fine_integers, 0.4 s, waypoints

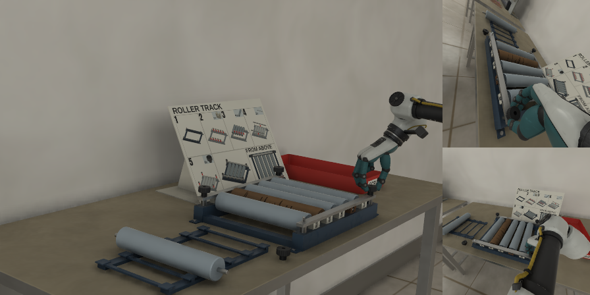R 412 -605 91, 1 0 -100, 82 57 0, 22, tips 15 28 124, 24 65 126, 5 65 125, -10 43 56, -22 42 51. Base. Camera 100 1214 532, 38 -90 -19, -92 -40 5
41177,-60526,9076,14545,27789,30,2171,1501,2829,12370,2428,6542,12558,502,6459,12487,-1022,4300,5612,-2177,4196,5103,0,0,0

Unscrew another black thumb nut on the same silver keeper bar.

41198,-60456,9042,12679,28790,28,695,1949,6549,10599,2035,4427,11741,517,4632,11654,-1037,4329,5600,-2128,4172,5141,1,16,2
